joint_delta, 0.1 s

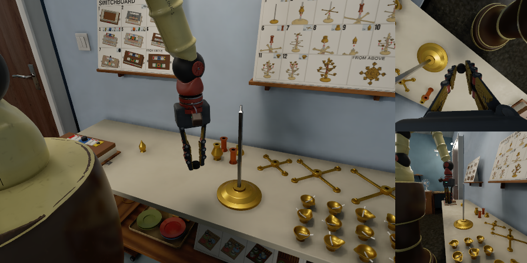R joints 37 10 46 103 -2 20 -65, 377 -262 171, -1 -1 -100, -50 87 0, 24. Torso joints 342. Base. Camera -246 -476 593, 85 28 -45, 28 -96 -5

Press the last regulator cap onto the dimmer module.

R432475511534519483550491 B500500500
